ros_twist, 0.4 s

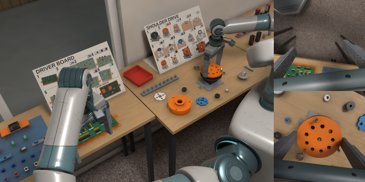R 468 -497 99, 2 -1 -100, 6 100 -1, 119. L 447 363 358, 0 0 -100, 0 100 0, 128. Base. Camera -40 654 1046, 51 -54 -66, -77 -63 -8

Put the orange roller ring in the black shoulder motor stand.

right_twist: {linear: {x: 0.001, y: -0.002, z: -0.022}, angular: {x: 0.00, y: 0.00, z: 0.00}}
right_gripper: {position: 0.109}
left_twist: {linear: {x: 0.000, y: 0.000, z: 0.000}, angular: {x: 0.00, y: 0.00, z: 0.00}}
left_gripper: {position: 0.128}
cmd_vel: {linear: {x: 0.000, y: 0.000}, angular: {z: 0.000}}
